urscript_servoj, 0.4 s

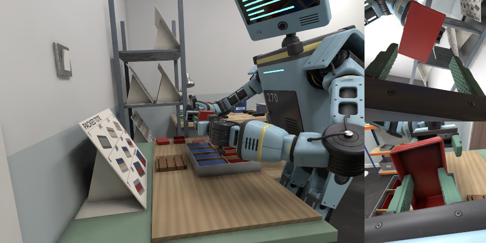R joints 60 38 -56 98 -47 52 -82, 431 -24 183, -14 98 -12, 98 16 11, 40. L joints 51 44 -51 104 -40 43 -82, 439 61 192, 4 -100 0, 100 4 0, 82. Torso joints 490. Base. Camera 610 909 344, -8 -98 -16, -99 9 -5
servoj([1.0386, 0.6699, -0.9811, 1.7182, -0.8164, 0.9094, -1.4399]) # right
rq_move(162) # right
servoj([0.8980, 0.7741, -0.8835, 1.8111, -0.6987, 0.7543, -1.4349]) # left
rq_move(65) # left
set_torso([0.490])
set_base([0.000, 0.000, 0.0000])

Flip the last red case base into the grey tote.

servoj([1.1444, 0.6841, -1.0445, 1.7246, -0.9263, 1.0591, -1.4790]) # right
rq_move(151) # right
servoj([0.8658, 0.8198, -0.8367, 1.8011, -0.6588, 0.8142, -1.4665]) # left
